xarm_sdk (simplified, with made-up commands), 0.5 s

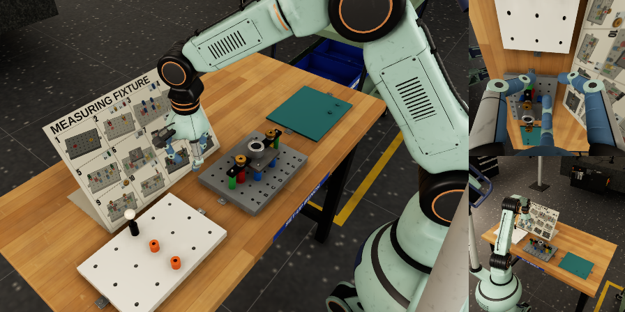R 483 174 1008, 0 0 -100, 91 -42 0, 42, tips 0 -29 147, 25 15 147, -25 15 146. Base. Camera 4 610 1619, 45 -57 -69, -78 -63 1
arm.set_servo_cartesian([483.5, 174.2, 1007.6, 180.0, 0.1, 64.9])
arm.set_gripper_position(251)
arm.move_thumb(0.0, -28.6, 146.8)
arm.move_index(25.2, 14.6, 147.0)
arm.move_middle(-25.1, 14.9, 146.4)
base.move(0.0, 0.0, 0.0)

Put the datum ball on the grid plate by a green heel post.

arm.set_servo_cartesian([498.5, 261.5, 1008.4, 179.9, 0.4, 113.6])
arm.set_gripper_position(252)
arm.move_thumb(0.0, -29.1, 146.0)
arm.move_index(25.2, 14.4, 147.1)
arm.move_middle(-25.5, 15.4, 146.0)
base.move(-0.1, 0.1, 0.0)
